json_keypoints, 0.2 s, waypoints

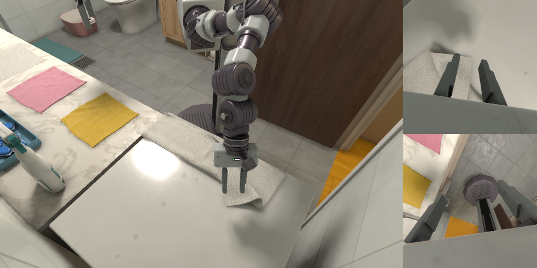R 517 48 1077, 0 0 -100, 0 -100 0, 104. L 102 844 933, 8 46 -88, 98 -17 0, 37. Camera 245 1117 1540, -12 -62 -77, -98 18 0
{"right": {"points": [517.4, 48.2, 1197.2, 517.2, 109.8, 1077.0, 517.2, -14.2, 1077.4]}, "left": {"points": [92.5, 788.0, 1039.2, 129.9, 838.8, 933.2, 73.9, 848.7, 933.5]}}

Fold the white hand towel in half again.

{"right": {"points": [517.4, 47.4, 1197.3, 517.1, 109.0, 1077.1, 517.2, -15.0, 1077.5]}, "left": {"points": [98.5, 786.2, 1018.2, 131.3, 836.1, 910.7, 77.8, 842.4, 910.8]}}
